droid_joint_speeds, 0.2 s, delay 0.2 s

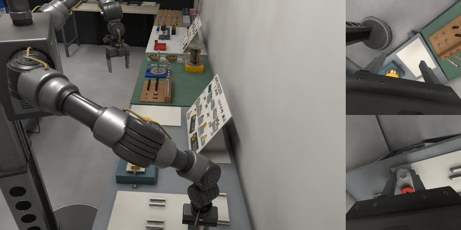R joints 80 52 -125 65 -47 11 -136, 503 -555 873, 1 0 -100, -91 41 -1, 39. L joints 123 43 -126 134 -65 9 -75, 399 294 1137, 0 0 -100, 95 32 0, 90. Torso joints 882. Camera 211 -1031 1705, 30 78 -54, 94 -33 4

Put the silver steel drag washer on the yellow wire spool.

[0.15, 0.07, 0.00, 0.13, -0.13, -0.02, 0.00, 0.68, 0.00, 0.00, 0.00, 0.00, 0.00, 0.00, 0.00, 0.18, 0.000]
